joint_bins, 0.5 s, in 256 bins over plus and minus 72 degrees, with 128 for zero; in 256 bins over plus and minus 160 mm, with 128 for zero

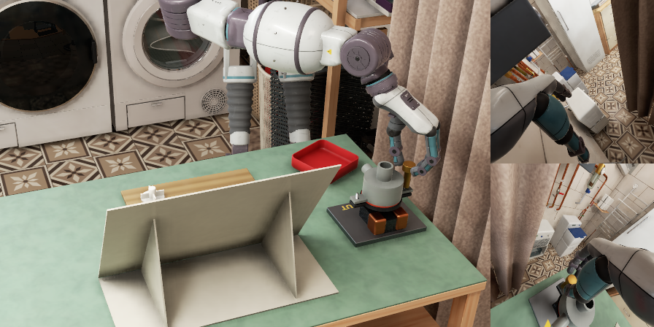R joints 93 13 -78 69 68 -56 8, 850 156 143, -1 0 -100, 67 74 -1, 24, tips 23 36 153, 33 82 154, 9 79 154. L joints 34 46 37 87 49 -95 -27, 572 776 199, 0 0 -100, -100 0 0, 119, tips 21 13 152, 30 -130 154, 6 -130 154. Torso joints 515. Camera 2231 -368 1035, -84 11 -53, 12 99 2

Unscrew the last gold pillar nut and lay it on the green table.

127 122 126 135 85 97 212 47 126 126 128 129 129 128 128 125 128 128 128 128 128 128 128 128 255 128 128 128 128 128 128 128 128 128 128
